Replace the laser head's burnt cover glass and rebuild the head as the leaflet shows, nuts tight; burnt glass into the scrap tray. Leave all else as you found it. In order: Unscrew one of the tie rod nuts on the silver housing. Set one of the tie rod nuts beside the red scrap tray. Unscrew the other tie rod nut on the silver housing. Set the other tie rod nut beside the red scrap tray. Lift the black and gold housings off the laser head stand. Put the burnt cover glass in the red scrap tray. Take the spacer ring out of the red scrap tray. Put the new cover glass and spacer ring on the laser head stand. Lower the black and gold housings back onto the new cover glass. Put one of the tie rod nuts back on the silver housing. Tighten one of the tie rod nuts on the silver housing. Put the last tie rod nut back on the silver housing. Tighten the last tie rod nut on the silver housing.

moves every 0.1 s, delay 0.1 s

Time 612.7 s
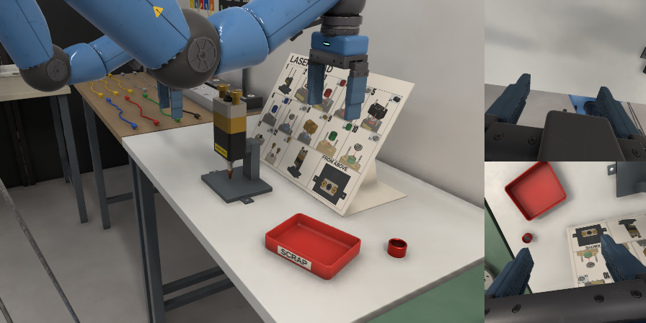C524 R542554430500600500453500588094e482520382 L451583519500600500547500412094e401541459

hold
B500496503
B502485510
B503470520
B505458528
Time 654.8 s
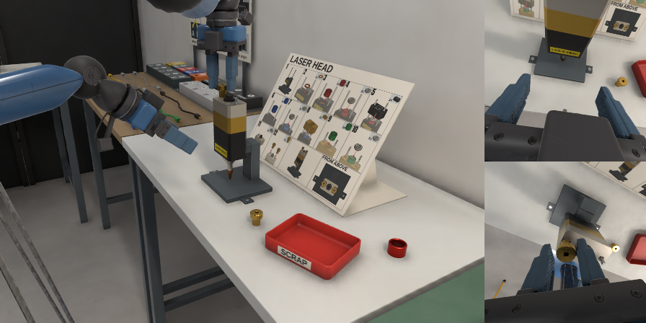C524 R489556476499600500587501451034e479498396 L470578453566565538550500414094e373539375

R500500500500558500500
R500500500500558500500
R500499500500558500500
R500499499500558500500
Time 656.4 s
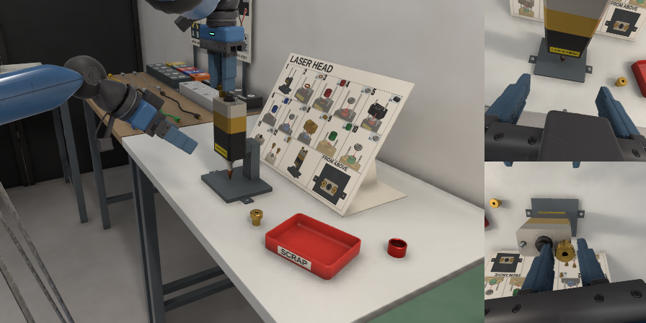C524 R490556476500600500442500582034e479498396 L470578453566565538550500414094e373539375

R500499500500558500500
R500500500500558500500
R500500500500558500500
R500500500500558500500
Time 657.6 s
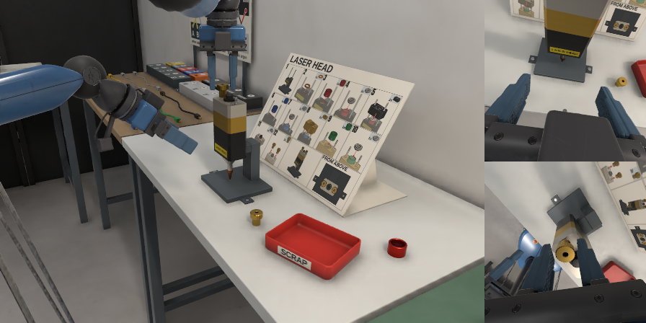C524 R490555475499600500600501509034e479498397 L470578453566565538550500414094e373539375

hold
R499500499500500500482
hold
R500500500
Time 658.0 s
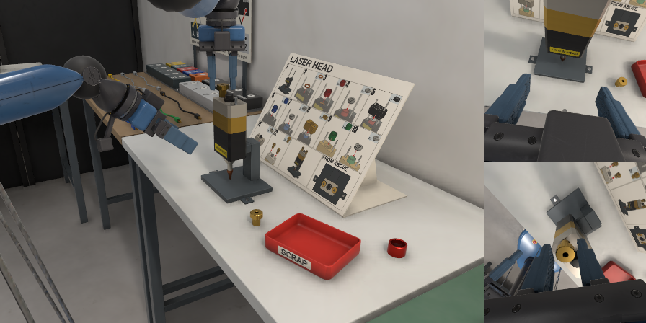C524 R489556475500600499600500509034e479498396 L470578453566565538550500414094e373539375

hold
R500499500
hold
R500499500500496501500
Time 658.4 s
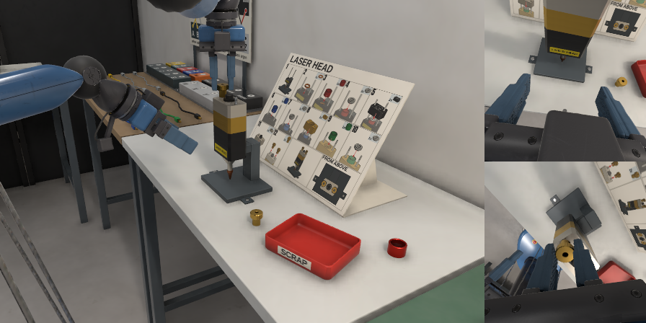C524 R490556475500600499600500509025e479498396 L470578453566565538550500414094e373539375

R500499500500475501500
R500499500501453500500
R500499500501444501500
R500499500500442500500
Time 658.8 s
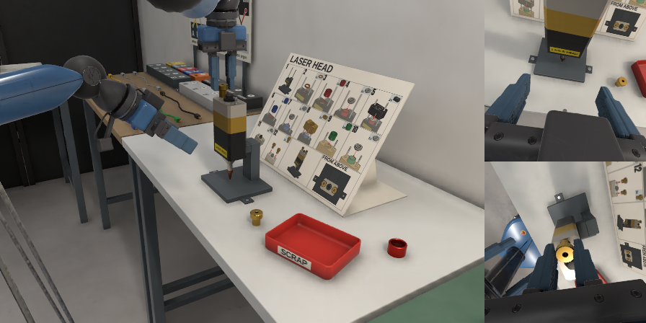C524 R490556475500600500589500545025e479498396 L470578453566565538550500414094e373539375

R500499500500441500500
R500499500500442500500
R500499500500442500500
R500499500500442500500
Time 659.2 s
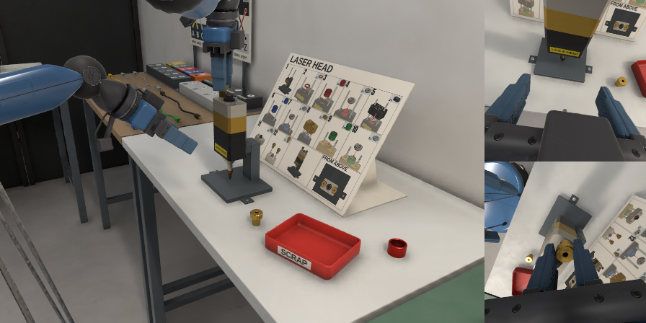C524 R490556475500600500521500598025e479498396 L470578453566565538550500414094e373539375

R500499500500442500500
R500499500500442500500
R500499500500442500500
R500499500500441500500
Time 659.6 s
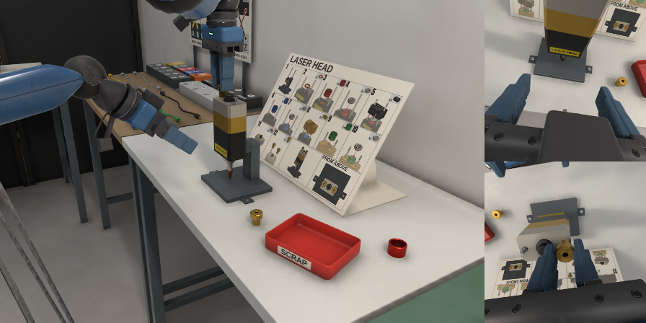C524 R490556475500600500436500577025e479498396 L470578453566565538550500414094e373539375

R500499501500441500500
R500499501500442500500
R499499501500442500500
R499499501500442500500
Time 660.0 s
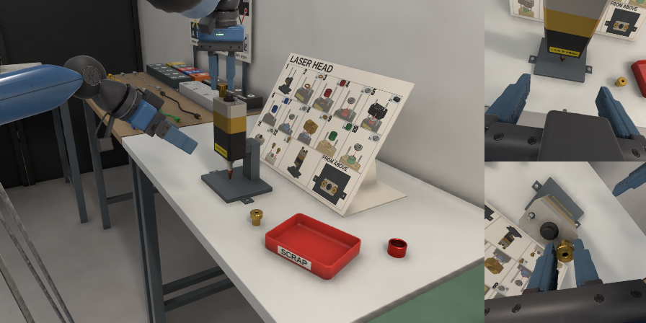C524 R490556475500600500400500498025e479498396 L470578453566565538550500414094e373539375

R499499501500442500500
R499499500500442500500
R499499500500441500500
R499499500500441500500
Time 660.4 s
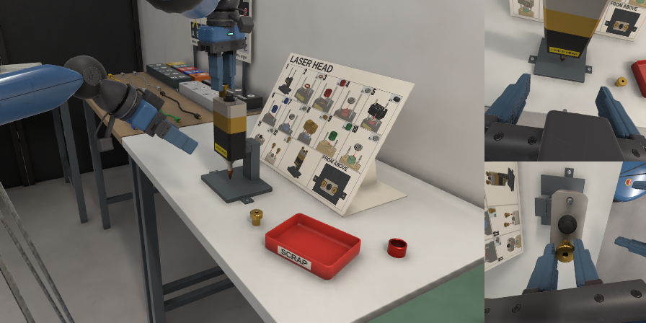C524 R489556475500600500439500421025e479498396 L470578453566565538550500414094e373539375

R499499500500442500500
R499499500500442500500
R499499500500442500500
R499499500500442500500
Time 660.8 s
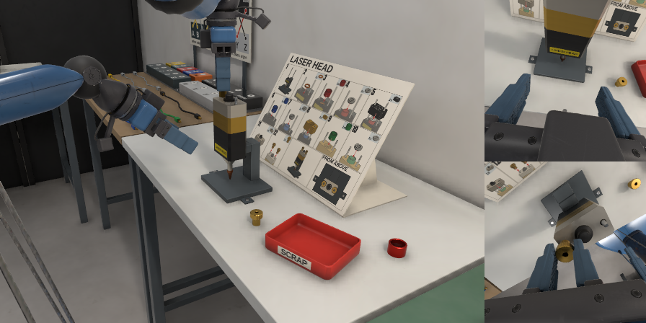C524 R490555475500600500525500403025e479498396 L470578453566565538550500414094e373539375

R499499500500442500500
R499499500500446500514
R499499500500466500509
hold
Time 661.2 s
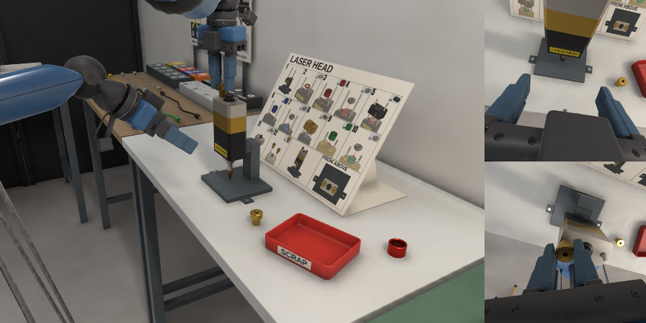C524 R490555475500600500590500456025e479498396 L470578453566565538550500414094e373539375

hold
R500499500500500500500
hold
R500500499500504500500
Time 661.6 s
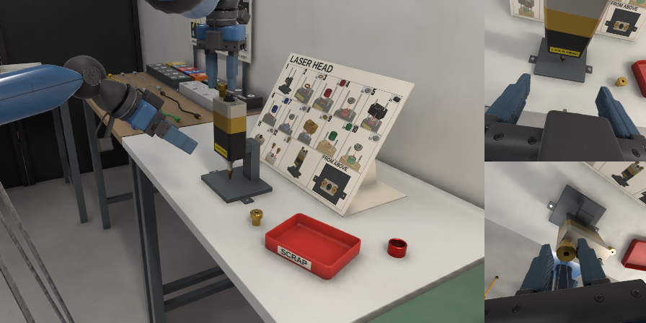C524 R489555476500600500594500466034e479498396 L470578453566565538550500414094e373539375

R500500499500525500500
R500500499500547500500
R500500500500557500500
R500500500500558500500
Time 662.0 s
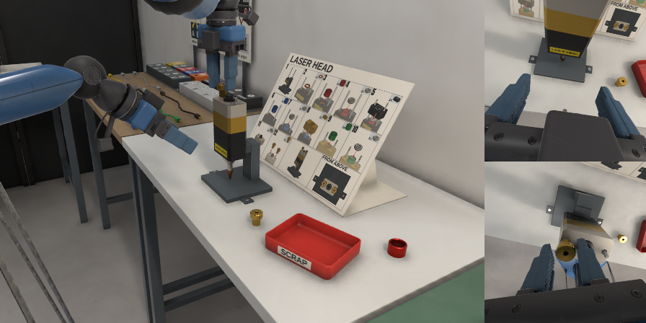C524 R489555475500600501575501434034e479499396 L470578453566565538550500414094e373539375

R500499499500558500500
R500499499500558500500
R500500500500558500500
R500500500500558500500
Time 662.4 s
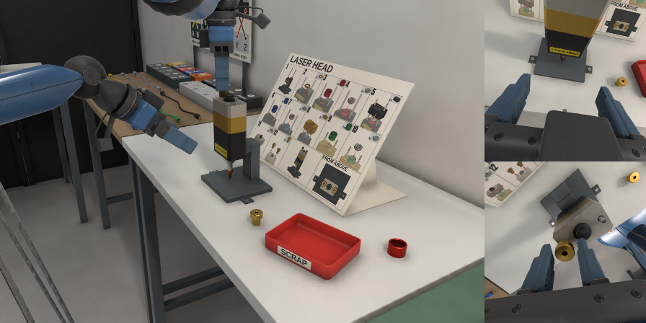C524 R489555475500600501495501400034e479499396 L470578453566565538550500414094e373539375

R500500499500558500500
R500499499500559500500
R500499500500559500500
R500499500500558500500
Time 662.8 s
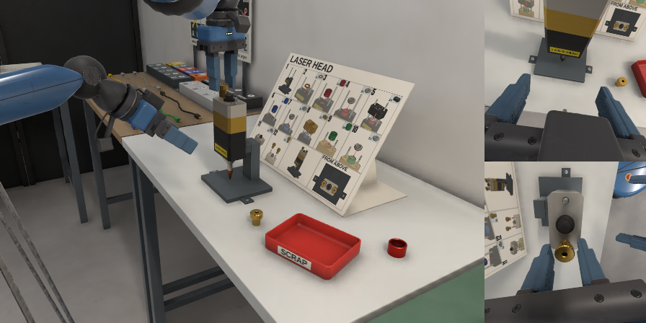C524 R489555475501600500418501442034e479499396 L470578453566565538550500414094e373539375

R500500500500558500500
R500500500500558500500
R500500500500558500500
R500500499500558500500
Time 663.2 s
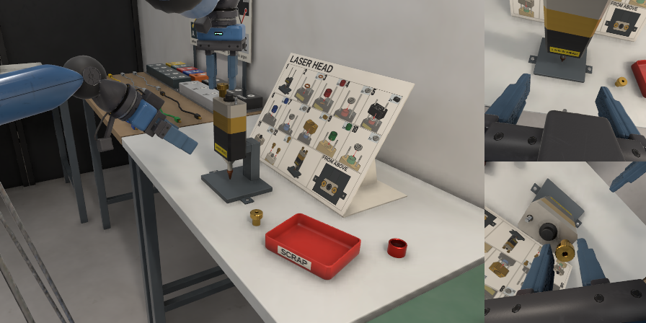C524 R489555476501600500404501528034e479498396 L470578453566565538550500414094e373539375

R500500499500558500500
R500500500501558500500
R500499500501558500500
R500500500500558500500
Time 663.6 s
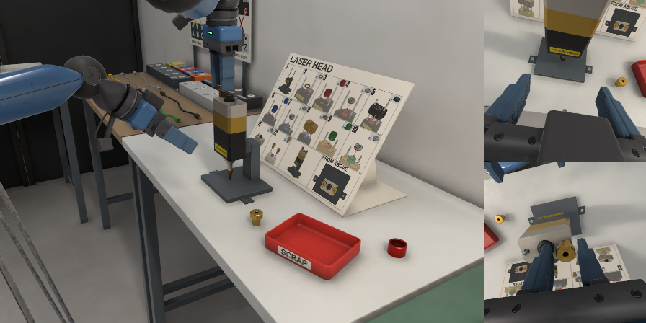C524 R490555475501600499462501592034e479498396 L470578453566565538550500414094e373539375

R500500500500558500500
R500499500500558500500
R500500500500558500500
R500500500500558500500
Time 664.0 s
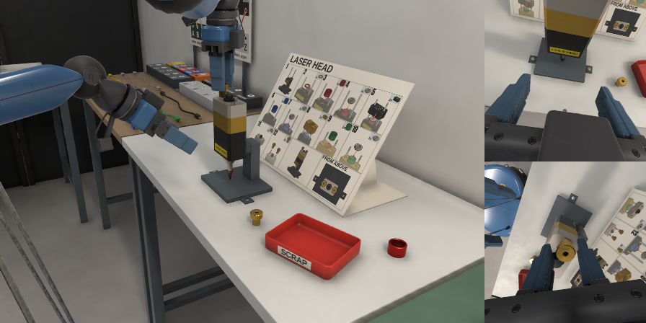C524 R490555475500600499549501587034e479498396 L470578453566565538550500414094e373539375

R500499499501559500500
R500499499501554500500
R500500499500533500500
R500499500500511500500
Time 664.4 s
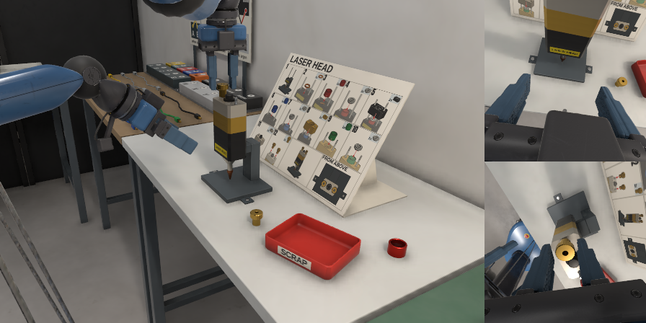C524 R490555475499600500598501519034e479499396 L470578453566565538550500414094e373539375

hold
R500500500500500500500
R500500500500500500482
hold
hold
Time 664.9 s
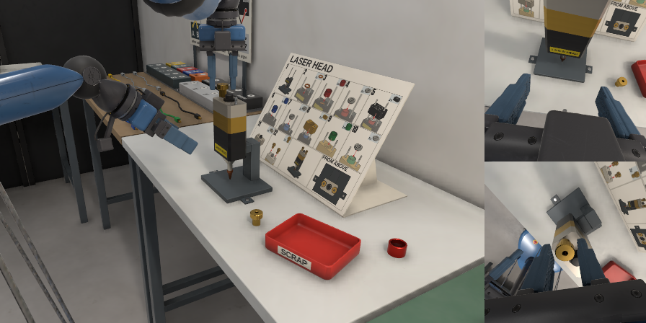C524 R490555475499600500600501509034e479499396 L470578453566565538550500414094e373539375

hold
hold
hold
R500500500500496500500
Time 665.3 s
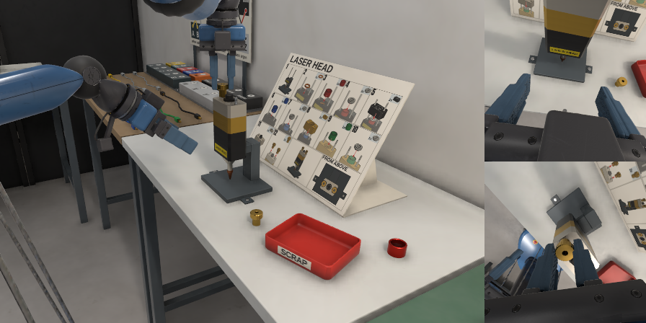C524 R490555475499600500600501509025e479499396 L470578453566565538550500414094e373539375

R500500500500475500500
R500500500500453500500
R499500500500444500500
R499500500500442500500
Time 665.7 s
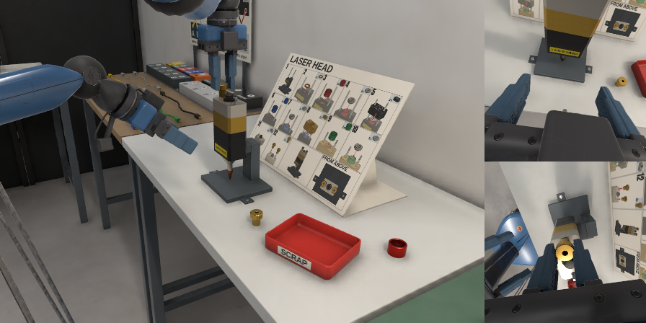C524 R490555475499600500584501554025e479499396 L470578453566565538550500414094e373539375

R499500500500441500500
R499500500500441500500
R498500499500442500500
R498500499500442500500
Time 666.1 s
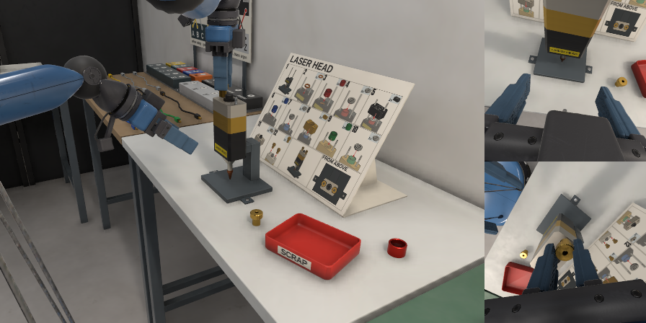C524 R490555475500600500509501600025e479498396 L470578453566565538550500414094e373539375

R498500499500442500500
R498500499500442500500 L499499499
R498500498500441500500
R498500498500441500500
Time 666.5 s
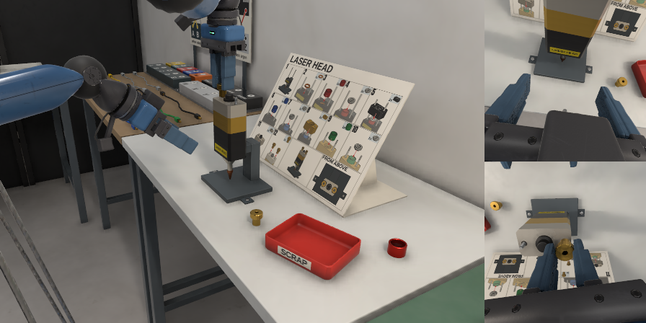C524 R490555476500600500428501570025e479498396 L470578453566565538550500414094e373539375

R499500498500442500500
R499500498500442500500
R499500498500442500500
R500500498499442500500
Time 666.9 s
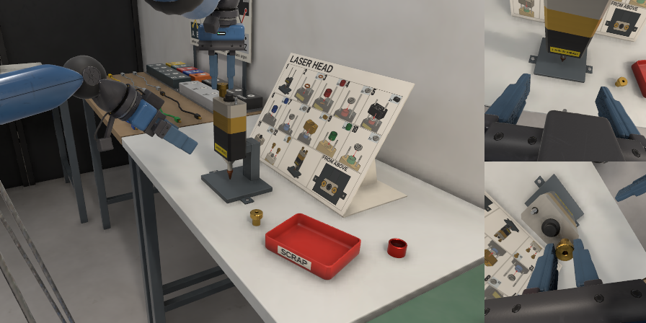C524 R489555476500600501401501487025e479499396 L470578453566565538550500414094e373539375

R500499498499441500500
R500499498500442500500
R500499498500442500500
R500499498500441500500
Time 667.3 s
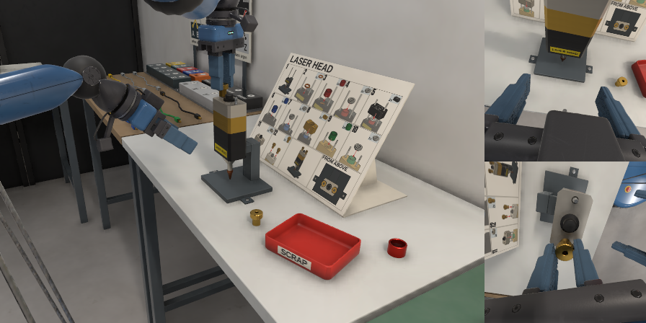C524 R489555476500600501448501414025e479499396 L470578453566565538550500414094e373539375

R501499498500442500500
R501499499500442500500
R501499499500442500500
R501499499500442500500
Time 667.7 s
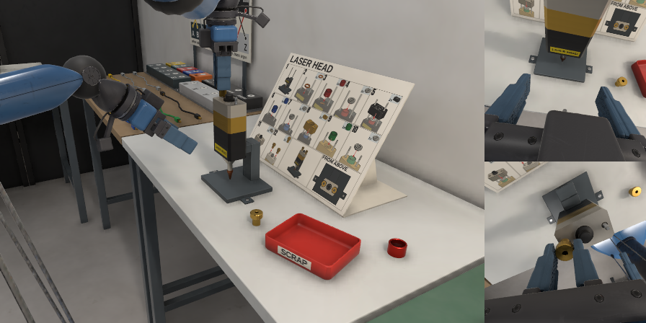C524 R489555475499600500535501406025e479499396 L470578453566565538550500414094e373539375

R500499500500442500500
R500499500500446500515
R500499500501467500509
R500499500500489500500
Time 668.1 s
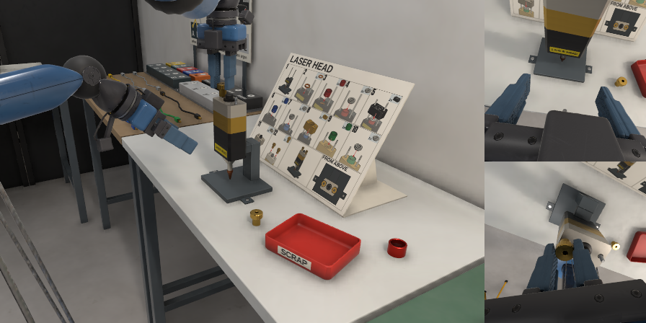C524 R489555475499600500592501462025e479498396 L470578453566565538550500414094e373539375

R500499500500498500500
hold
hold
R500500500500505500500
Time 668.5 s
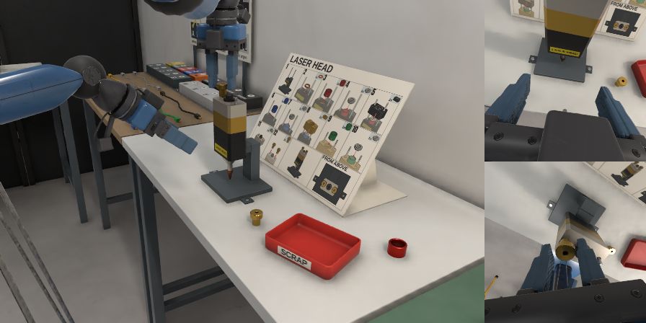C524 R489555475499600500594501466034e479499396 L470578453566565538550500414094e373539375

R500500500500525500500
R500500500500547500500
R500500500500556500500
R500500500500558500500
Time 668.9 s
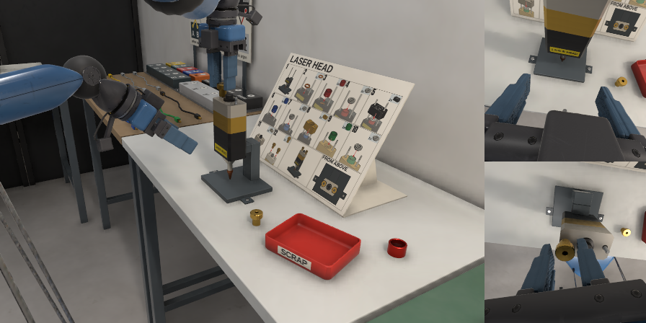C524 R489555475499600500567501425034e479499396 L470578453566565538550500414094e373539375

R500500500500558500500
R500500500500558500500
R500500500500558500500
R500500500500558500500
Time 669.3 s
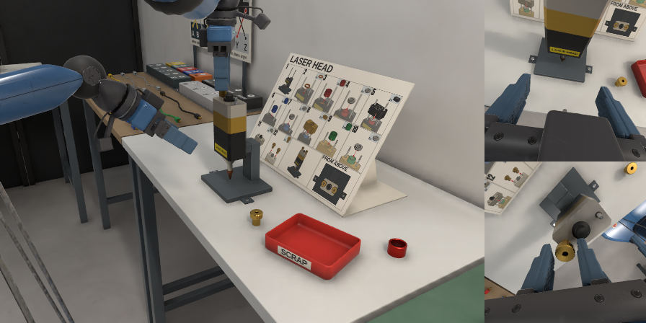C524 R489555475500600501483501401034e479499396 L470578453566565538550500414094e373539375

R500500500500558500500
R500499500500558500500
R500499500500559500500
R499500500500558500500
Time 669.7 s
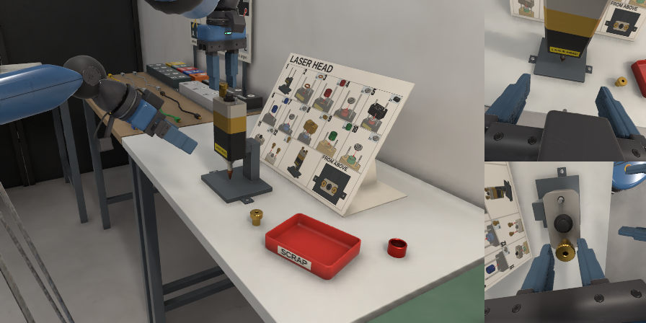C524 R489555476501600501412501452034e479498396 L470578453566565538550500414094e373539375

R499500499500558500500
R500500499500558501500
R500500500500558501500
R500500500500558500500
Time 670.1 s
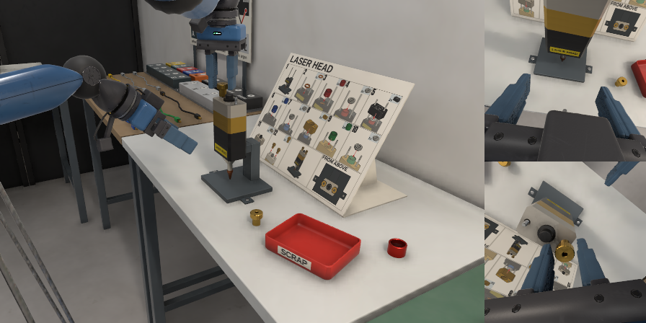C524 R489555476500600500408500538034e479498396 L470578453566565538550500414094e373539375

R500500500500558500500
R500500499500558500500
R500499500500558500500
R500499500500559500500
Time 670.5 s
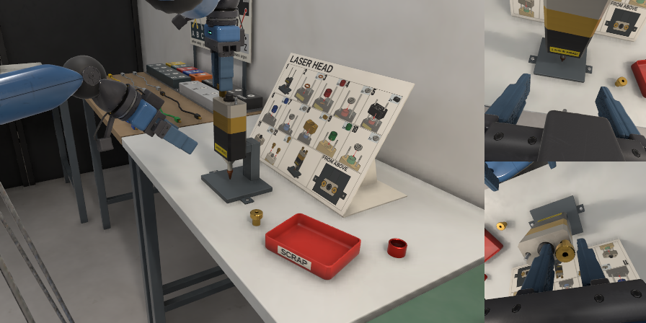C524 R490555475500600500472501596034e479498396 L470578453566565538550500414094e373539375

R500499500500558500500
R500500500500558500500
R500500500500558500500
R500500500500558500500
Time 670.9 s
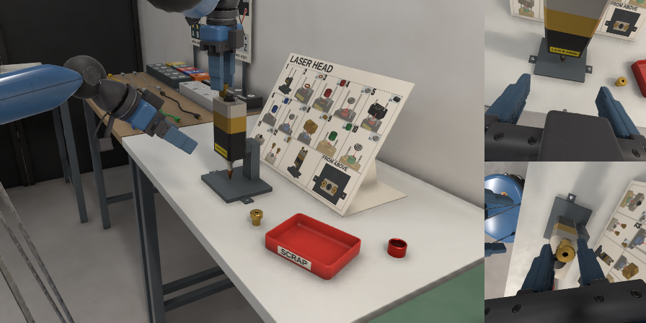C524 R490555475500600499558501581034e479498396 L470578453566565538550500414094e373539375

R500499500500559500500
R500499500500554500500
R500500500500533500500
R500500500500511500500
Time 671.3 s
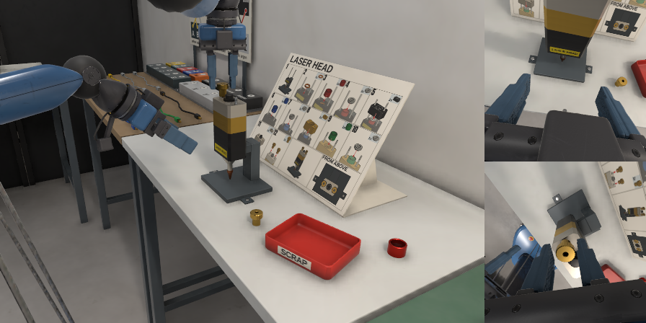C524 R489555475499600500599501513034e479498396 L470578453566565538550500414094e373539375

hold
hold
R500500499500500500482
hold
R500500500
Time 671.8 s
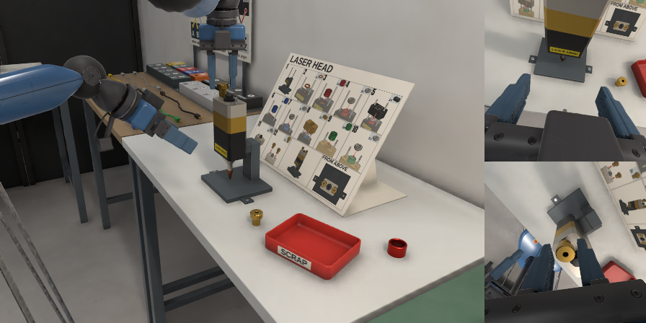C524 R490555475499600500600501509034e479498396 L470578453566565538550500414094e373539375

hold
hold
hold
R500500500500496499500
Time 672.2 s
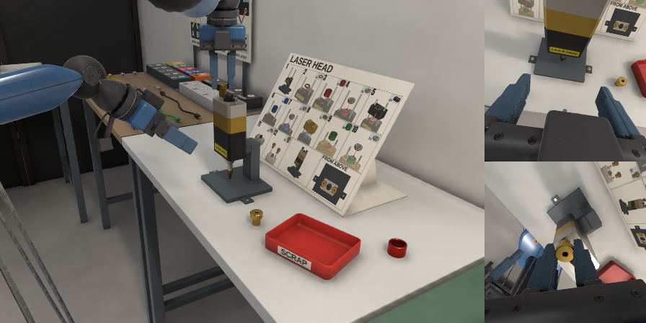C524 R490555475499600500600501509025e479498396 L470578453566565538550500414094e373539375

R500500500500475499500
R500499500500453500500
R500499500501444500500
R500499500501442500500
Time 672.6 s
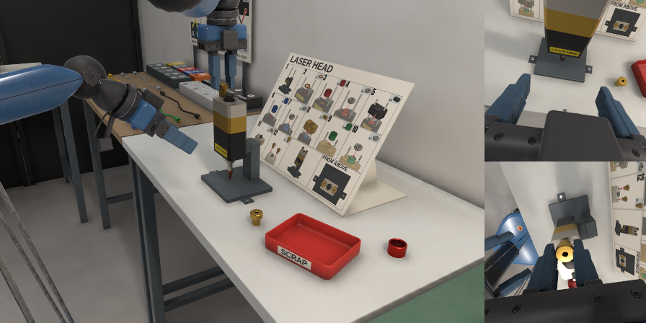C524 R490555475499600499584501554025e479498396 L470578453566565538550500414094e373539375

R500499500500441500500
R500500500500442500500
R500499500500442500500
R500499500500442500500
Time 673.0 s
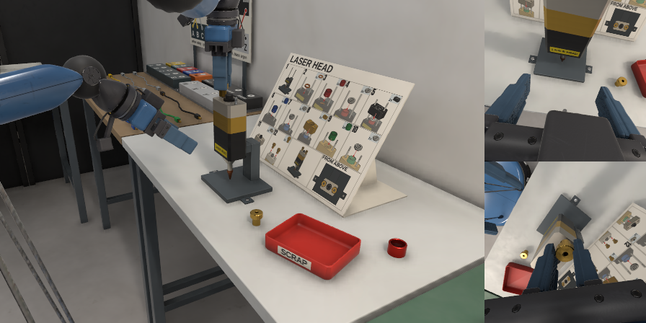C524 R490555475500600499509501600025e479498396 L470578453566565538550500414094e373539375

R500500500500442500500
R500500500501442500500
R500500500500442500500
R500500500500441500500
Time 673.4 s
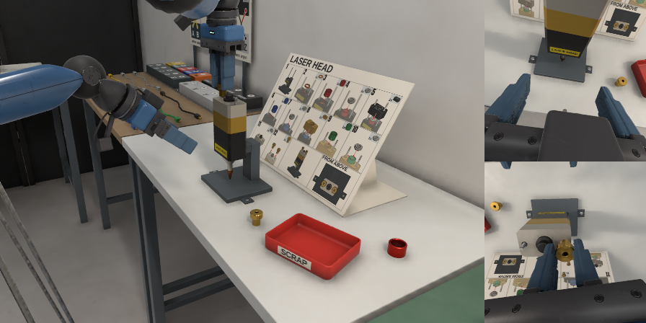C524 R490555476500600500428500570025e479498396 L470578453566565538550500414094e373539375

R499500500500441500500
R499499500500442500500
R500499500500442500500
R500499500500442500500
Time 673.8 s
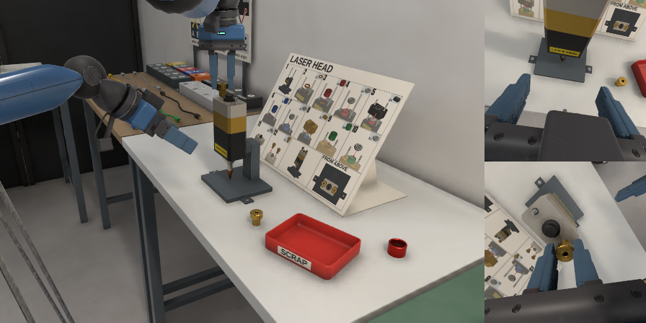C524 R489555476500600500401500487025e479498396 L470578453566565538550500414094e373539375

R500499500500442500500
R500499500500442500500
R500499500500442500500
R500499500500441500500
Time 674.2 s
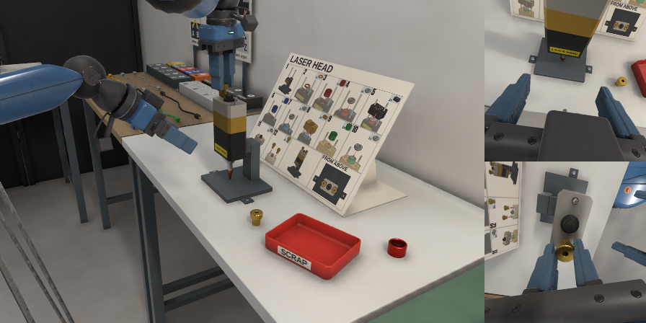C524 R489555475500600500448500414025e479498396 L470578453566565538550500414094e373539375

R500499500500441500500
R500499500500442500500
R500499500500442500500
R500499500500442500500
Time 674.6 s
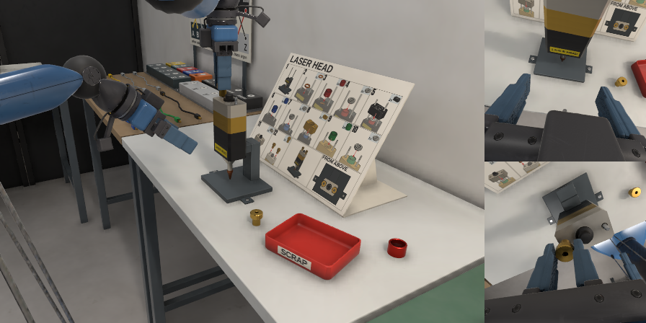C524 R489555475500600500535500406025e479498396 L470578453566565538550500414094e373539375

R500499500500442500500
R500499500500446500514
R500499500500466500509
hold
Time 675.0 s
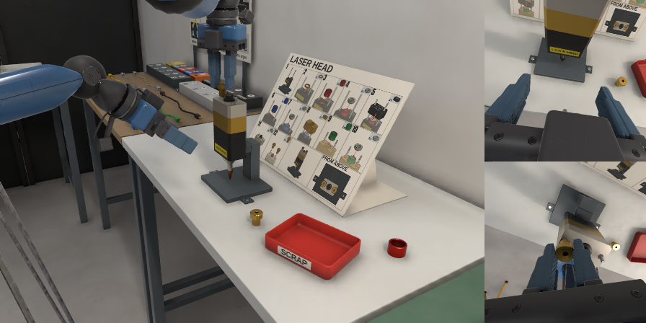C524 R490555475500600500592500462025e479498396 L470578453566565538550500414094e373539375

hold
R500500499500504500500
R500500499500525500500
R500500500500547500500
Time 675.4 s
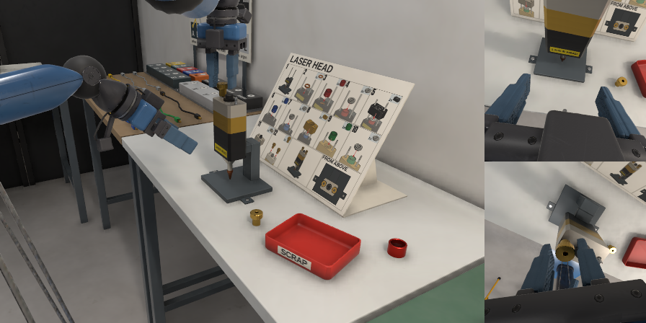C524 R490555475500600500591500458034e479498396 L470578453566565538550500414094e373539375

R500500500500556500500
R499500500500558500500
R500500499500559500500
R500500499500559500500
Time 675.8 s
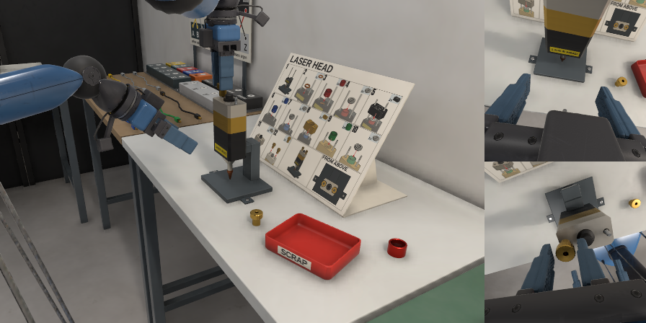C524 R489555475500600501528501404034e479498396 L470578453566565538550500414094e373539375

R500500500500558500500
R500500500500558500500
R500500500500558500500
R500500499500558500500
